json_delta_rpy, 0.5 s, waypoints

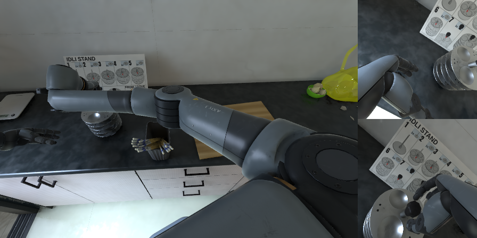R 710 90 195, 0 0 -100, 94 -34 0, 26, tips 16 17 123, 26 76 125, 6 44 68, -13 42 60. L 625 273 149, -22 -79 -57, -81 -18 56, 96, tips 17 13 122, 29 -106 123, 6 -107 125, -18 -107 121. Camera 119 -34 655, 57 -28 -77, -44 -90 0

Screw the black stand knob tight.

{"right": {"position": {"x": 0.7, "y": 0.1, "z": 0.2}, "rotation": {"roll": 0.0, "pitch": 0.0, "yaw": 14.0}, "grip": 0.30, "thumb": {"thumb_x": 0.2, "thumb_y": -1.0, "thumb_z": 0.0}, "index": {"index_x": 0.7, "index_y": 0.5, "index_z": 0.5}, "middle": {"middle_x": 0.0, "middle_y": -0.1, "middle_z": 7.2}, "ring": {"ring_x": 0.1, "ring_y": -1.1, "ring_z": 6.0}}, "left": {"position": {"x": -0.5, "y": -0.3, "z": -0.4}}}
